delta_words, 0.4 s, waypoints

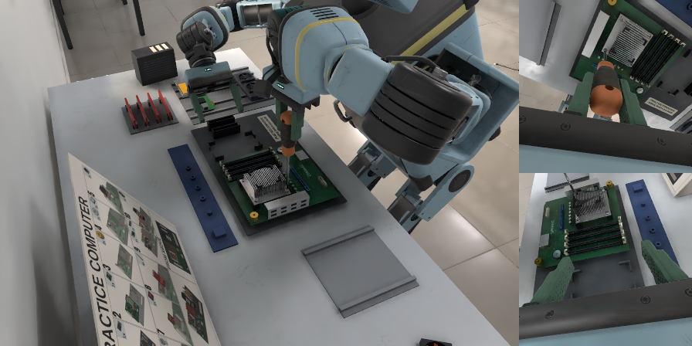R -106 602 904, 33 57 -75, -92 0 -40, 90. L 50 516 713, 0 100 0, -62 0 78, 31. Base. Camera 732, -1 66 75, 100 2 0

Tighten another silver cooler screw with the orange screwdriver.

R right 0 L right 0 ccw 18 close 31 B500500500
